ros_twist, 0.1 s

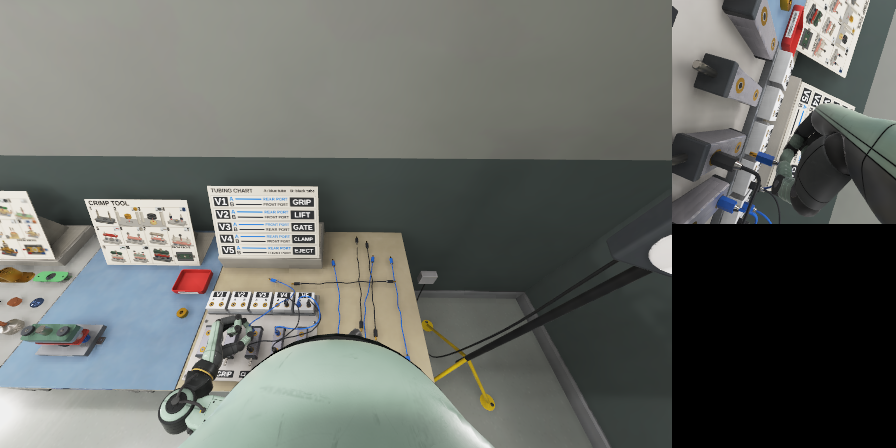R 356 279 117, 58 -71 -41, 78 63 0, 0, tips 23 47 129, 25 62 131, 9 54 76, -13 52 68. Base. Head 0 49. Camera 108 0 903, 66 0 -75, 0 -100 0

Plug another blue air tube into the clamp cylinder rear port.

twist: {linear: {x: 0.000, y: 0.000, z: -0.060}, angular: {x: 0.00, y: 0.00, z: 0.00}}
gripper: {position: 0.000}
thumb: {thumb_x: 0.000, thumb_y: 0.000, thumb_z: 0.000}
index: {index_x: 0.000, index_y: 0.000, index_z: 0.000}
middle: {middle_x: 0.000, middle_y: 0.000, middle_z: 0.000}
ring: {ring_x: 0.000, ring_y: 0.000, ring_z: 0.000}
cmd_vel: {linear: {x: 0.000, y: 0.000}, angular: {z: 0.00}}
head: {pan: 0.00, tilt: 0.00}
